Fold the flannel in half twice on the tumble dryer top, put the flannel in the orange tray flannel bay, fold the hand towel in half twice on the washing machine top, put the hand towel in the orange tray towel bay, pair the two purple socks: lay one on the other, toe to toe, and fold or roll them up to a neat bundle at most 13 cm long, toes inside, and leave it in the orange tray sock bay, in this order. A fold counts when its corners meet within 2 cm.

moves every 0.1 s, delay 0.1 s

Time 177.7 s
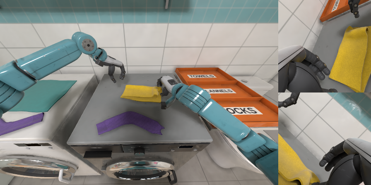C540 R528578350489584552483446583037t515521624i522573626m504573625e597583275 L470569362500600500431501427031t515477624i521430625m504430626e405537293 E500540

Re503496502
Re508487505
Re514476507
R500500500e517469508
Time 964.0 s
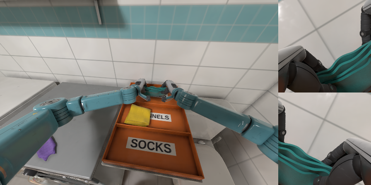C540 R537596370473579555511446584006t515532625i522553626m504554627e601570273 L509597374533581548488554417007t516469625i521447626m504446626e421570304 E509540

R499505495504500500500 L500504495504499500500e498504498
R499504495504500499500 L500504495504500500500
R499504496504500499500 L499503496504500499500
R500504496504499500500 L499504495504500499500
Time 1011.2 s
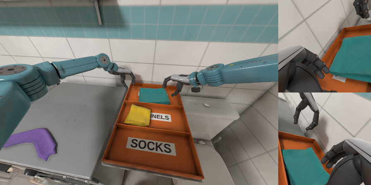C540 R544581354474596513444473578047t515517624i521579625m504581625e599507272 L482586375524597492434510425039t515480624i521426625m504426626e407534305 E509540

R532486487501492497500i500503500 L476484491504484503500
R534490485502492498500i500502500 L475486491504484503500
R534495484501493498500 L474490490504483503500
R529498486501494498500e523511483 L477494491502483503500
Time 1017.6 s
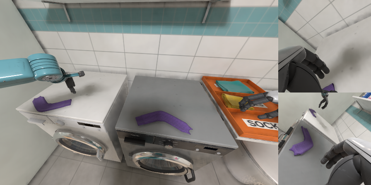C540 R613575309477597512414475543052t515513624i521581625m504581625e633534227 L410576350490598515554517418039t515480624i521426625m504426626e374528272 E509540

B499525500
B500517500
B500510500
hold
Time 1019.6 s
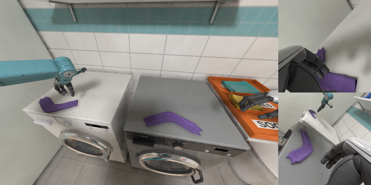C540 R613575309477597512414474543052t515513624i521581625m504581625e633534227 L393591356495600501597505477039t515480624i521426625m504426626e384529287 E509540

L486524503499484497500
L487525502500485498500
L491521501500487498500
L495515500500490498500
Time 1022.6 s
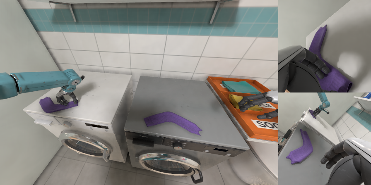C540 R613575309477597512414474543052t515513624i521581625m504581625e633534227 L386611357501600501600499506039t515480624i521426625m504426626e389538293 E509540

L500503500
L500503500
L500504500
L501504500
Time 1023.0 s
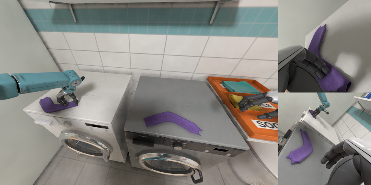C540 R613575309477597512414474543052t515513624i521581625m504581625e633534227 L386613357500600501600499506039t515480624i521426625m504426625e389538294 E509540

Lm500499500
hold
hold
L500503500
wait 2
Lt500495500i500505500m500504500
hold
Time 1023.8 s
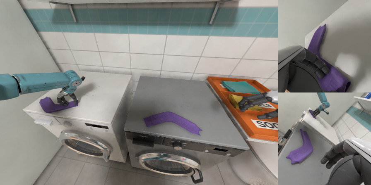C540 R613575309477597512414474543052t515513624i521581625m504581625e633534227 L386613357500600501600500506038t515480624i521426625m504426625e389538294 E509540

L500504500m500504500
Lt500496500i500504500m500504500
L500503500t500496500i500504500m500504500
Li500504500
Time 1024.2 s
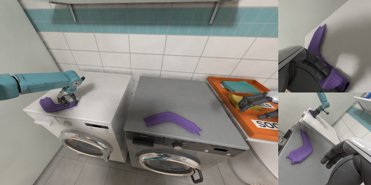C540 R613575309477597512414474543052t515513624i521581625m504581625e633534228 L386613357500600501600500506028t515475624i521432625m504432625e389538294 E509540

Lt500496500i500504500m500504500
Lt500496500i500504500m500504501
Lt500496500i500504500
Lt500496500i500504500m500504500
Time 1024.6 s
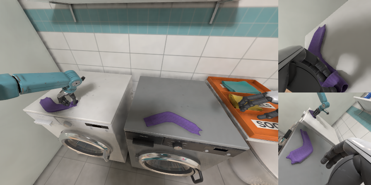C540 R613575309477597512414474543052t515513624i521581625m504581625e633534227 L386613357500600501600499506020t515471624i521437625m504437625e389538294 E509540

Lt500496500i500504500m500505500
Lt500496500i500504500
Lt501495500i500504500m500504500
Lt501495500i500504500m500504500
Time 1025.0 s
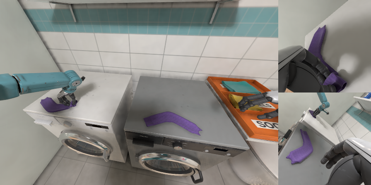C540 R613575309477597512414474543052t515513624i521581625m504581625e633534227 L386613357501600501600499506011t515467624i521441625m504442625e389538294 E509540

Lt500495500i500504500m500504500
Lt500495500i500504500m500504500
Lt500495500i500505500m500504500
Lt500495500i500505500m500504500
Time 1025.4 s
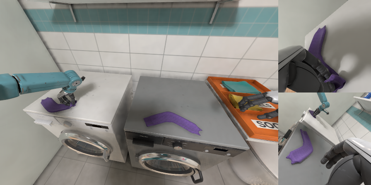C540 R613575309477597512414474543052t515513624i521581625m504581625e633534227 L386613357501600501600499506001t515463625i521446625m504446625e389538294 E509540

Lt500494500i500505500m500504501
Lt500493499i500506499m500505500
Lt500497499i500506498m500506500
L499505499t501492497m500502498
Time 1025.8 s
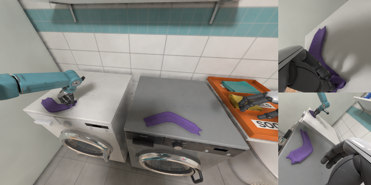C540 R613575309477597512414474543052t515513624i521581625m504581625e633534227 L386612357501600501600499506000t515462626i521449626m504450626e389538294 E509540

Lt501487496i499508497m500503498
Lt502482494i499510496m501503497
Lt503473489i498516493m501507496
Lt505463482i497523488m501511494
Li497524488
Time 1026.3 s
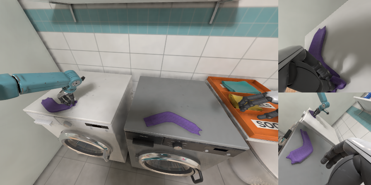C540 R613575309477597512414474543052t515513624i521581625m504581625e633534227 L386613357501600501600499506000t514461625i520449626m504450625e389538294 E509540

Lt505463482
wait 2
Lt505463481
Lm503510494
hold
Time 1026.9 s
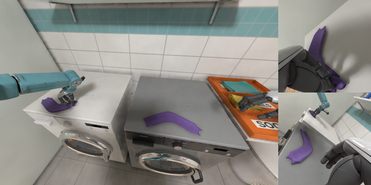C540 R613575309477597512414474543052t515513624i521581625m504581625e633534227 L386613357501600501600499506000t515460625i521449626m503451625e389538294 E509540

hold
Lm501511494
hold
L499504500
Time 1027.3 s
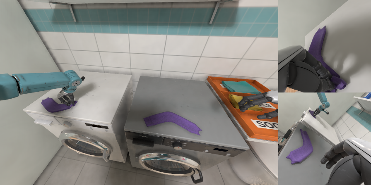C540 R613575309477597512414474543052t515513624i521581625m504581625e633534228 L386613357501600501600499506000t516460625i522449626m506450625e389538294 E509540

hold
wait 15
L498498500
L497495501
L497489501
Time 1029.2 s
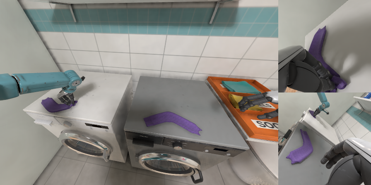C540 R613575309477597512414474543052t515513624i521581625m504581625e633534227 L386612357501600501600499506000t516460625i522449626m507450625e389538293 E509540

L497482501499499501500
L498476501
L499473501
L499473501500501500500
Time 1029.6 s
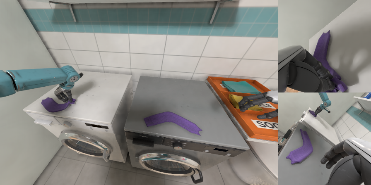C540 R613575309477597512414474543052t515513624i521581625m504581625e633534227 L385604357500600500600500507000t516460625i522449626m507450625e388535292 E509540

L499473501500502500500
L501472501499503500500
L502471501499505500500e498487496
L503471501500505501500
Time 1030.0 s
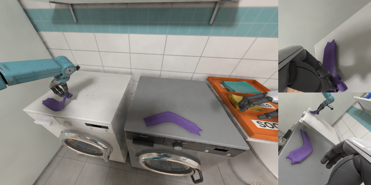C540 R613575309477597512414474543052t515513624i521581625m504581625e633534227 L385592358500600499600500503000t516460625i522449626m507450625e387530290 E509540

L504472501500505500500
L504472501500505500500
L505473501500505500500
L506472501500505500500
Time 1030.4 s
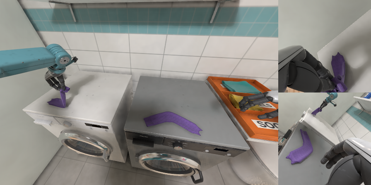C540 R613575309477597512414474543052t515513624i521581625m504581625e633534227 L386579358500600500600500495000t516460625i522449626m507450625e386526289 E509540

L506472501500505500500e502486497
L507473501500508500500
L509474501499511500500
L511474500499514500500
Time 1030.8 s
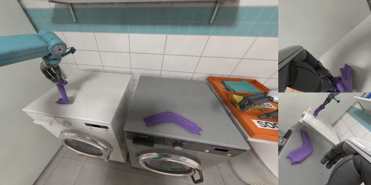C540 R613575309477597512414474543052t515513624i521581625m504581625e633534227 L389567358500600500599500485000t516460625i522449626m507450625e386520287 E509540

L514475500500515500500
L516477500500515500500
L518478501500515500500
L519479500500515500500
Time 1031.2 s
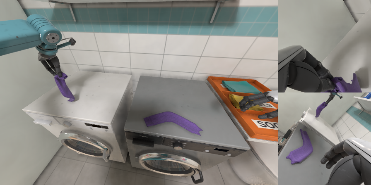C540 R613575309477597512414474543052t515513624i521581625m504581625e633534227 L395557358499600499593500464000t516460625i522449626m507450625e386517285 E509540

L519480499500514499500
L518482499500512499500
L516485500500510500500
L513489499500508500500e502492499
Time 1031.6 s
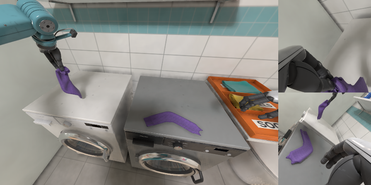C540 R613575309477597512414474543052t515513624i521581625m504581625e633534227 L403548358500600500585500447000t516460625i522449626m507450625e386515284 E509540

L509494499500506500500
L504497499
L501500500
hold
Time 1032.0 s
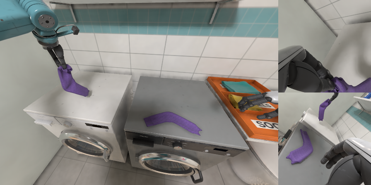C540 R613576309477597512414474543052t515513624i521581625m504581625e633534228 L406547358499600500581500441000t516460625i521449626m507450625e387514284 E509540

hold
hold
L500500500
hold
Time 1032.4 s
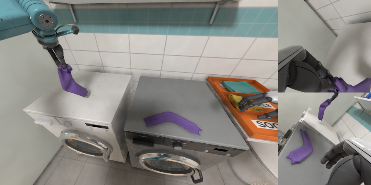C540 R613576309477597512414474543052t515513624i521581625m504581625e633534227 L406547358499600500581500441000t516460625i521449626m507450625e387514284 E509540

hold
hold
hold
hold
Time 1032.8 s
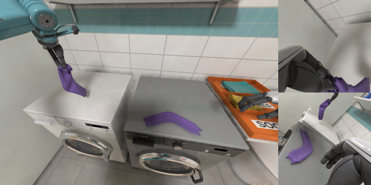C540 R613576309477597512414474543052t515513624i521581625m504581625e633534227 L406547358499600500581500441000t516460625i521449626m507450625e387514284 E509540

hold
hold
hold
hold
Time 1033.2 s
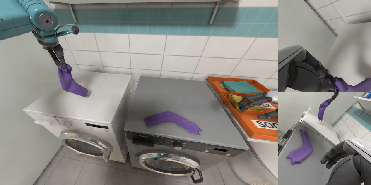C540 R613576309477597512414474543052t515513624i521581625m504581625e633534227 L406547358499600500581500441000t516460625i521449626m507450625e387514284 E509540

hold
hold
hold
hold
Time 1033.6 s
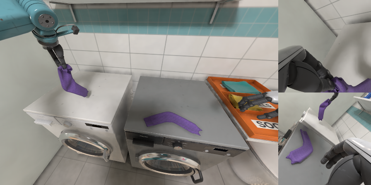C540 R613576309477597512414474543052t515513624i521581625m504581625e633534227 L406547358499600500581500441000t516460625i521449626m507450625e387514284 E509540

hold
hold
hold
L504500500500503500500
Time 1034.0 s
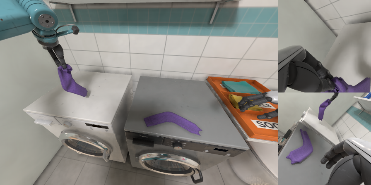C540 R613576309477597512414474543052t515513624i521581625m504581625e633534227 L406547358499600500581500441000t516460625i521449626m507450625e387514284 E509540

L509499499501506500500
L516498499502510501500
L521497499502513501500
L526498498503516501500
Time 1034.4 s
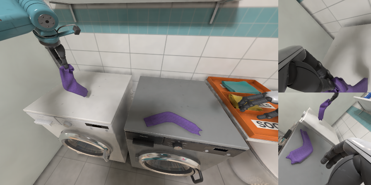C540 R613576309477597512414474543052t515513624i521581625m504581625e633534227 L411546358498600502574502433000t516460625i521449626m507450625e386514284 E509540

L529498496503517501500
L530498495503518501500
L531497495503519501500e500497498
L532497495503519501500
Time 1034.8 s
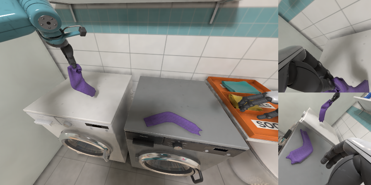C540 R613576309477597512414474543052t515513624i521581625m504581625e633534227 L423546357497600506554507416000t516460625i521449626m507450625e386514283 E509540

L534496495504518501500
L535497495504518501500
L535498495503519502500
L535498493503519502500e505496502
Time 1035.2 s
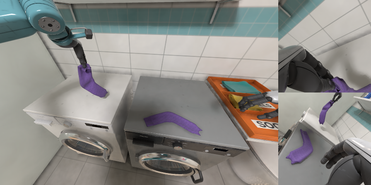C540 R613575309477597512414474543052t515513624i521581625m504581625e633534227 L438544355498599513530513405000t516460625i521449626m507450625e387513284 E509540

L535498492503518501500
L535499492503518500500
L536499493503519499500
L536501493503518498500
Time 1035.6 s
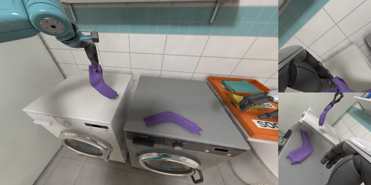C540 R613575309477597512414474543052t515513624i521581625m504581625e633534227 L453543351500598518503518402000t516460625i521449626m507450625e389511285 E509540

L536501493503518498500e505498505
L536501493503517499500
L536500492503517498500
L536501492503516498500
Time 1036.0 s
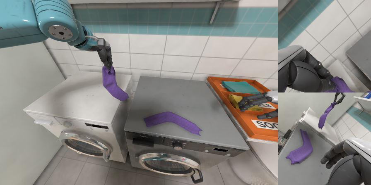C540 R613576309477597512414474543052t515513624i521581625m504581625e633534228 L469544349506598521478522405000t516460625i521449626m507450625e393512289 E509540

L536500492503516498500
L535500491503516498500e511499508
L535501491503516498500
L534500492503516499500
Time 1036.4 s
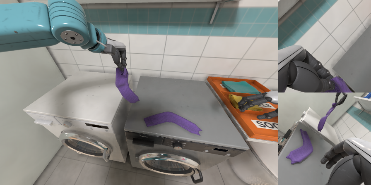C540 R613576309477597512414474543052t515513624i521581625m504581625e633534227 L484544345514596523457527414000t516460625i521449626m507450625e398512292 E509540

L534499493502516499500
L536499492502516498500
L537500492503516498500e517499510
L536501492503516498500
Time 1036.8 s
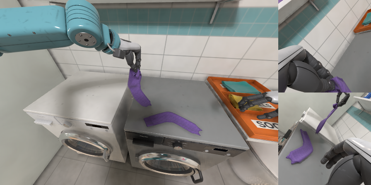C540 R613576309477597512414474543052t515513624i521581625m504581625e633534227 L500544342521595522439530427000t516460625i521449626m507450625e405512297 E509540

L534501491503516498500
L534502492502515498500
L534500492501514498500
L535500492501513498500
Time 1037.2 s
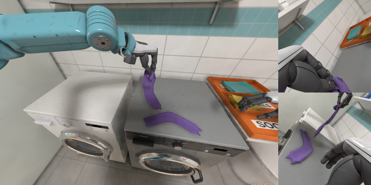C540 R613576309477597512414475543052t515513624i521581625m504581625e633534227 L515544338528594520425534444000t516460625i521449626m507450625e413513302 E509540

L536500491501512498500e525501509
L536502491501512498500
L536502491501512498500
L536504490501513498500
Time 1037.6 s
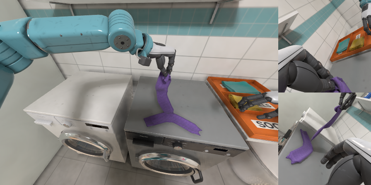C540 R613576309477597512414475543052t515513624i521581625m504581625e633534228 L531544334533593516417537459000t516460625i521449626m507450625e424515306 E509540

L536504490501513498500
L536504491500512498500
L536504491500512498500e531513506
L535505490501513498500
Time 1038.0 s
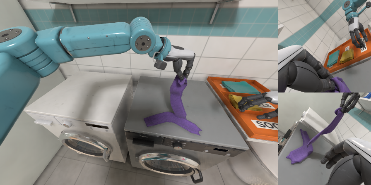C540 R613576309477597512414475543052t515513624i521581625m504581625e633534228 L546546330538592509411539475000t516460625i521449626m507450625e437520309 E509540

L534504490501513498500
L531503491501512498500
L527503492501510498500
L520503494500507498500
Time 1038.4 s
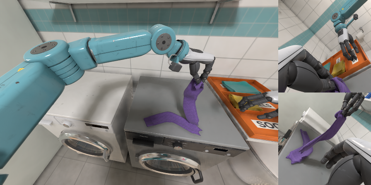C540 R613576309477597512414474543052t515513624i521581625m504581625e633534227 L560547326541591503409541492000t516460625i521449626m507450625e451527310 E509540

L514503496500505499500
L507501498501503499500
L502501499
hold
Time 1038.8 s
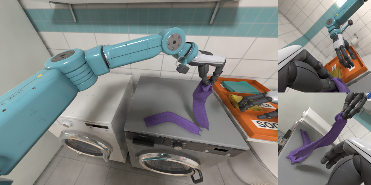C540 R613576309477597512414474543052t515513624i521581625m504581625e633534227 L565548324542591501409542498000t516460625i521449626m507450625e455530310 E509540

hold
hold
hold
hold
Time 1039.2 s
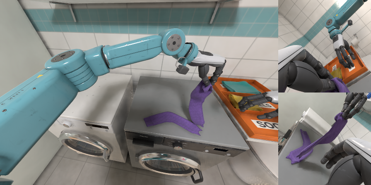C540 R613576309477597512414474543052t515513624i521581625m504581625e633534227 L565548324543590501410543498000t516460625i521449626m507450625e454530310 E509540

hold
hold
hold
hold
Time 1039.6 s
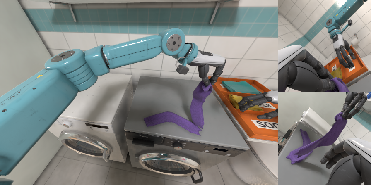C540 R613576309477597512414474543052t515513624i521581625m504581625e633534227 L565548324543590501410543498000t516460625i521449626m507450625e454530310 E509540

hold
hold
hold
hold
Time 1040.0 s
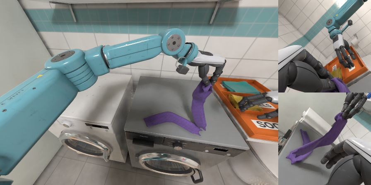C540 R613576309477597512414474543052t515513624i521581625m504581625e633534227 L565548324543590501410543498000t516460625i521449626m507450625e454530310 E509540

hold
hold
hold
hold
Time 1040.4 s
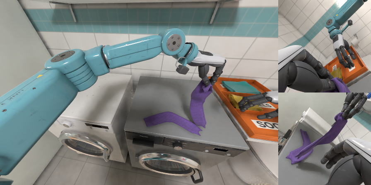C540 R613576309477597512414474543052t515513624i521581625m504581625e633534227 L565548324543590501410543498000t516460625i521449626m507450625e454530310 E509540

hold
hold
hold
hold
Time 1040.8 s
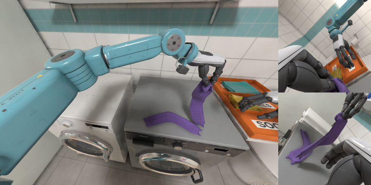C540 R613576309477597512414474543052t515513624i521581625m504581625e633534227 L565548324543590501410543498000t516460625i521449626m507450625e454530310 E509540

hold
hold
hold
hold
